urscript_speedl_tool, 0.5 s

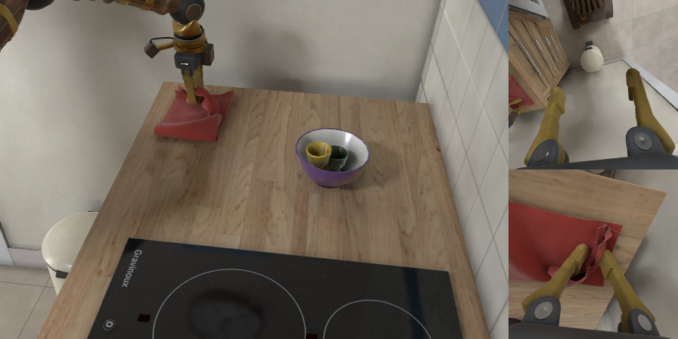R -112 614 1015, 4 100 9, 21 -10 97, 20. L -559 392 926, -1 100 0, -99 -1 12, 100. Camera 640, 2 63 77, 100 -3 0

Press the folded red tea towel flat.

speedl(in_tool([0.034, 0.044, 0.001, 0.00, 0.00, 0.00]), a=5) # right
rq_move(203) # right
speedl(in_tool([0.000, 0.000, 0.000, 0.00, 0.00, 0.00]), a=5) # left
rq_move(0) # left
